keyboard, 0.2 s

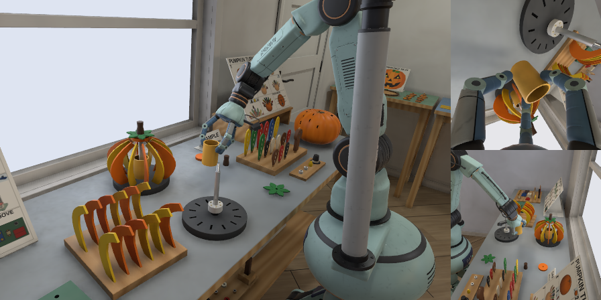R -2 402 948, -39 84 -39, -57 -55 -61, 55, tips 0 -34 147, 31 18 147, -31 18 147. Base. Camera 564, 3 40 92, 100 -8 0

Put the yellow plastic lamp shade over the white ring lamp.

> d5 r35 s36 q10 x15 index -1 -1 0 middle 1 -1 -1
